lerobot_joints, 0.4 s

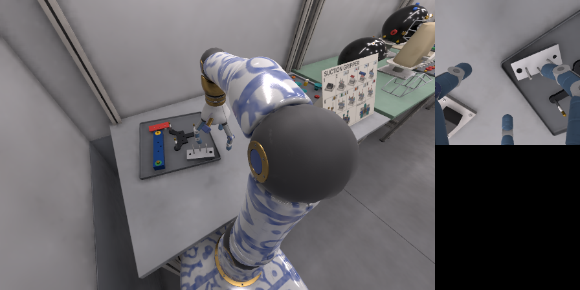R joints -5 -6 -19 107 -2 78 -28, 373 -94 124, -1 0 -100, 97 24 -1, 104, tips 0 -62 147, 51 30 147, -51 30 147. Torso joints 388. Base. Head -30 47. Camera 9 111 532, 59 -34 -73, -50 -87 0
{"j1.pos": -4.6, "j2.pos": -5.9, "j3.pos": -19.3, "j4.pos": 107.4, "j5.pos": -2.2, "j6.pos": 78.4, "j7.pos": -27.9, "grip.pos": 73, "thumb_x.pos": 0.0, "thumb_y.pos": -61.6, "thumb_z.pos": 146.7, "index_x.pos": 51.2, "index_y.pos": 29.7, "index_z.pos": 146.7, "middle_x.pos": -51.2, "middle_y.pos": 29.6, "middle_z.pos": 146.7, "t1.pos": 388.1, "forward.pos": 0.0, "left.pos": 0.0, "turn_left.pos": 0.0, "pan.pos": -30.0, "tilt.pos": 46.9}

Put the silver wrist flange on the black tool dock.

{"j1.pos": -5.6, "j2.pos": -2.9, "j3.pos": -16.3, "j4.pos": 105.9, "j5.pos": -1.0, "j6.pos": 77.0, "j7.pos": -8.4, "grip.pos": 65, "thumb_x.pos": 0.0, "thumb_y.pos": -55.8, "thumb_z.pos": 146.7, "index_x.pos": 45.7, "index_y.pos": 26.6, "index_z.pos": 146.7, "middle_x.pos": -45.7, "middle_y.pos": 26.5, "middle_z.pos": 146.7, "t1.pos": 388.1, "forward.pos": 0.1, "left.pos": 0.0, "turn_left.pos": 0.0, "pan.pos": -30.0, "tilt.pos": 46.9}
